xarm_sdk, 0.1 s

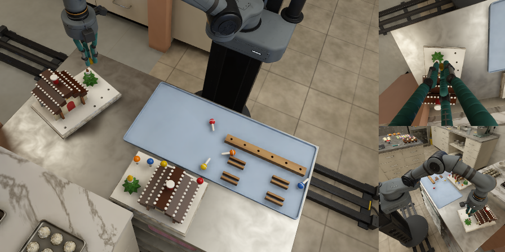R 474 -408 150, -1 0 -100, -47 88 0, 16. Base. Camera 1061 177 1008, -50 -16 -85, -43 90 8
arm.set_servo_cartesian([473.9, -407.7, 150.2, 179.9, -0.3, -151.7])
arm.set_gripper_position(104)
base.move(0.0, 0.0, 0.0)

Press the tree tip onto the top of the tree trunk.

arm.set_servo_cartesian([474.3, -428.2, 129.2, 180.4, -0.2, -151.7])
arm.set_gripper_position(79)
base.move(0.0, -0.1, 0.0)
